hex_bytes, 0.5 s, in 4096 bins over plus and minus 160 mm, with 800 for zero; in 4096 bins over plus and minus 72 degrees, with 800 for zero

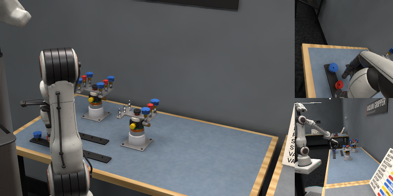R -402 861 1552, 0 100 0, -29 0 96, 24, tips 21 35 177, 21 99 178, 9 61 106, -14 57 94, -30 56 85. Camera 917, 1 41 91, 100 -1 0

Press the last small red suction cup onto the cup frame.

8077ED8BB800800800D43800800800800800800800800800800800800800800800
